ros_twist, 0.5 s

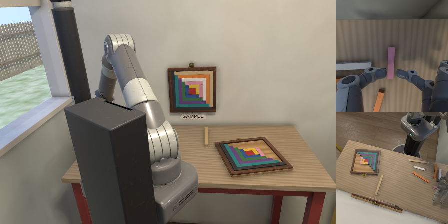R 265 606 892, -2 15 -99, 87 50 6, 21, tips 0 -24 158, 30 123 159, 0 21 160, -30 125 157. Base. Camera -383 -481 1573, 66 63 -40, 67 -74 -6

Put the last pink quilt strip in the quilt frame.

twist: {linear: {x: -0.008, y: 0.016, z: -0.009}, angular: {x: 0.00, y: 0.00, z: 0.03}}
gripper: {position: 0.021}
thumb: {thumb_x: 0.000, thumb_y: 0.000, thumb_z: 0.000}
index: {index_x: 0.000, index_y: 0.000, index_z: 0.000}
middle: {middle_x: 0.000, middle_y: 0.000, middle_z: 0.000}
ring: {ring_x: 0.000, ring_y: 0.000, ring_z: 0.000}
cmd_vel: {linear: {x: 0.000, y: 0.000}, angular: {z: 0.000}}
